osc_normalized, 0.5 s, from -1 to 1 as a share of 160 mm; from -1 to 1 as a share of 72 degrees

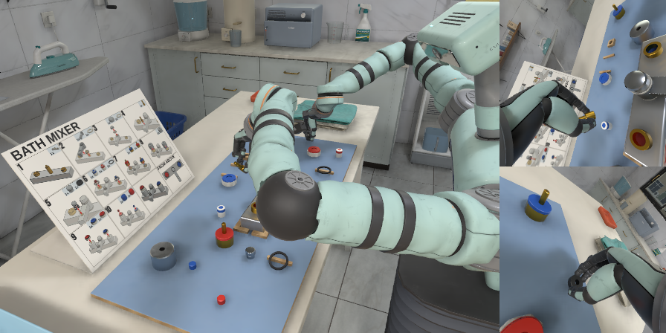R 546 -379 39, 0 0 -100, 62 -79 0, 17, tips 13 24 104, 20 55 105, 5 54 105. L 590 74 154, 11 14 -98, -84 55 -1, 3, tips 13 -27 104, 14 -50 106, 5 -37 56. Base. Camera 264 759 587, 36 -79 -50, -92 -40 -3

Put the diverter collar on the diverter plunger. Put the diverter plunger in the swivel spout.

[0.000, -0.002, -0.001, 0.000, 0.000, 0.000, 0.94, 0.000, 0.000, 0.000, 0.000, 0.000, 0.000, 0.000, 0.000, 0.000, -0.326, -0.210, -0.051, 0.183, -0.143, -0.056, 1.00, 0.000, 0.000, 0.000, 0.000, 0.000, 0.000, 0.000, 0.000, 0.000, 0.000, 0.000, 0.000]
